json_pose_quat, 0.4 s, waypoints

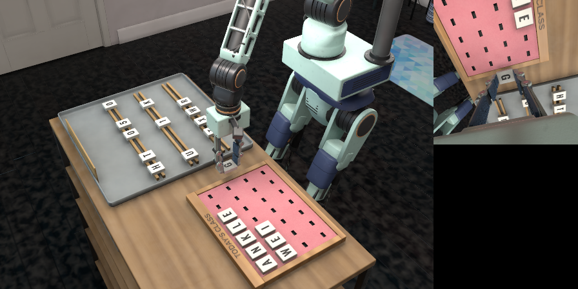R 477 162 83, -1 0 -100, 100 0 -1, 41. Base. Camera 976 943 957, -38 -65 -66, -85 52 -1
{"arm": {"position": [0.477, 0.162, 0.083], "rotation": [0.002, -0.709, -0.706, 0.003], "gripper": 0.041}, "base": [0.000, 0.000, 0.000]}

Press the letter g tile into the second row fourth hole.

{"arm": {"position": [0.491, 0.285, 0.080], "rotation": [0.002, -0.708, -0.706, 0.000], "gripper": 0.030}}
